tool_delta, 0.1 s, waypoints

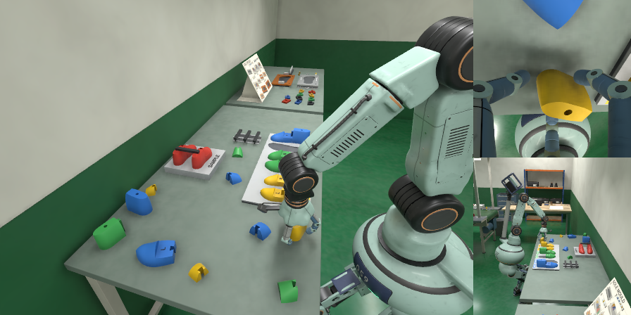R 169 570 489, 13 97 18, 57 -22 79, 62, tips 0 -39 147, 34 20 147, -34 19 147. Base. Camera 598, -1 54 84, 100 1 0

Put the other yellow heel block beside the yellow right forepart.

R500500500500500499464t500515500i487492500m513493500 B499500500
